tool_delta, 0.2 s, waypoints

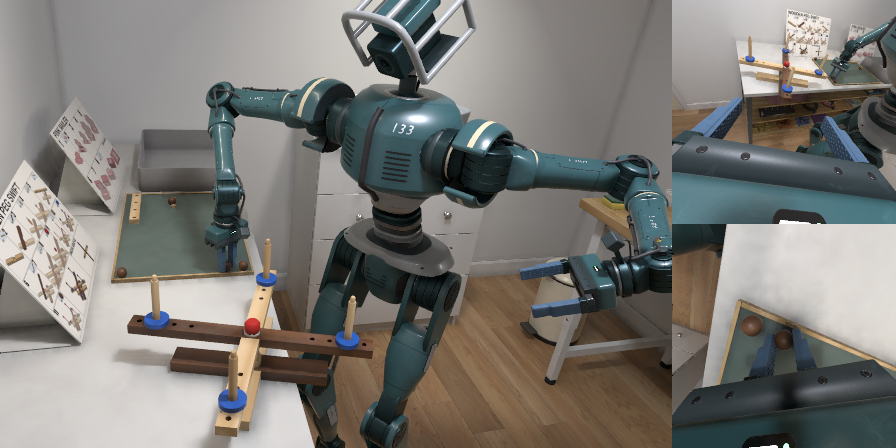R -220 769 1263, 0 100 0, -61 0 -80, 24. L 395 494 805, -92 37 13, 14 0 99, 110. Base. Camera 796, 4 44 90, 100 -10 0

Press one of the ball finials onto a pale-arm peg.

R500500498500500500476 L500500500 B500500500
